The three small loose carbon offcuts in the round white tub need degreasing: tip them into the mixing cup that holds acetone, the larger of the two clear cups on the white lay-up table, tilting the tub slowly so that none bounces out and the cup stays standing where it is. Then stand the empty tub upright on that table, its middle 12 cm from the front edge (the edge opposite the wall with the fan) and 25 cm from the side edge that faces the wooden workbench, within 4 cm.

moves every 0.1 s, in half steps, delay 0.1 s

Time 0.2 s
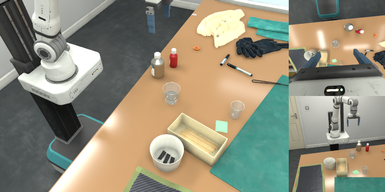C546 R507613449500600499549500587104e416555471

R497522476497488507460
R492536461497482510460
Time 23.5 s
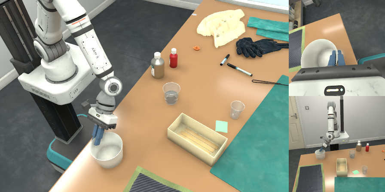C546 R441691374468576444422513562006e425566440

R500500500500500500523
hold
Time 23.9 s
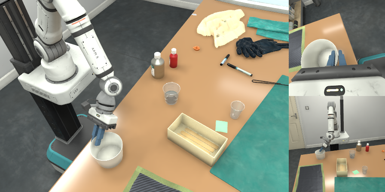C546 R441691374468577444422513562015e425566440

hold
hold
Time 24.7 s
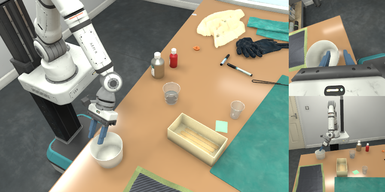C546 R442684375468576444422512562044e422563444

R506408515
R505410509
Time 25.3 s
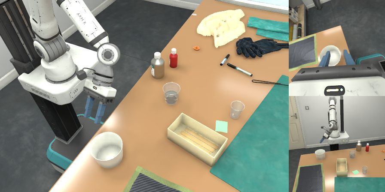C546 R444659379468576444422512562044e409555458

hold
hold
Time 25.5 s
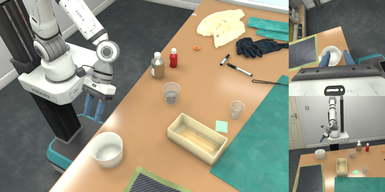C546 R444657379468576444422512562044e408554458

hold
hold
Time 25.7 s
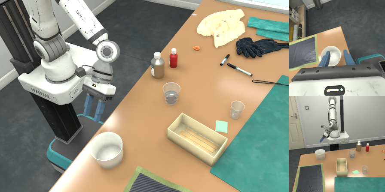C546 R444657379468576444422512562044e408554458

hold
hold
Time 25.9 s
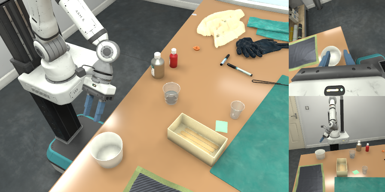C546 R444657379468576444422512562044e408554458

hold
hold
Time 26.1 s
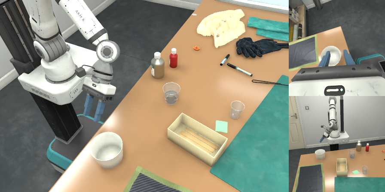C546 R444657379468576444422512562044e408554458

hold
hold
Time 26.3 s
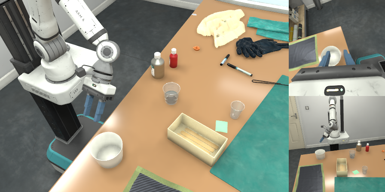C546 R444657379468576444422512562044e408554458

hold
hold
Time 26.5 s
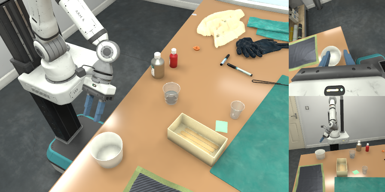C546 R444657379468576444422512562044e408554458

hold
hold
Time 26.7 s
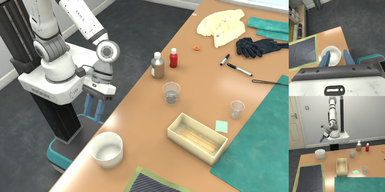C546 R444657379468576444422512562044e408554458

hold
hold
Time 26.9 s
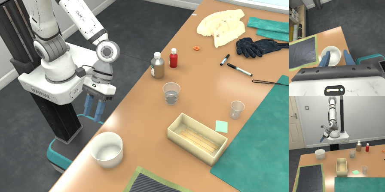C546 R444657379468576444422512562044e408554458

done
